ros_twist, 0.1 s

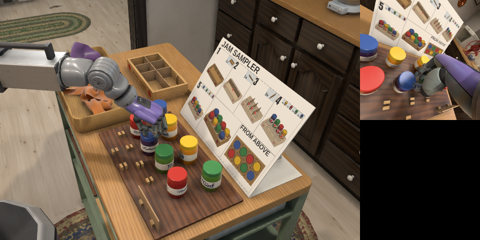R 500 -584 105, 0 0 -100, 70 -72 0, 16, tips 15 32 122, 24 63 123, 6 63 122, -9 32 78, -18 32 70. Base. Camera 14 -1176 769, 55 55 -63, 71 -70 2

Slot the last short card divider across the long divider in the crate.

twist: {linear: {x: -0.154, y: -0.184, z: 0.004}, angular: {x: 0.02, y: 0.01, z: 0.67}}
gripper: {position: 0.016}
thumb: {thumb_x: 0.000, thumb_y: 0.000, thumb_z: 0.000}
index: {index_x: 0.000, index_y: 0.000, index_z: 0.000}
middle: {middle_x: 0.000, middle_y: 0.000, middle_z: 0.000}
ring: {ring_x: 0.000, ring_y: 0.000, ring_z: 0.000}
little: {little_x: 0.000, little_y: 0.000, little_z: 0.000}
cmd_vel: {linear: {x: 0.000, y: 0.000}, angular: {z: 0.00}}
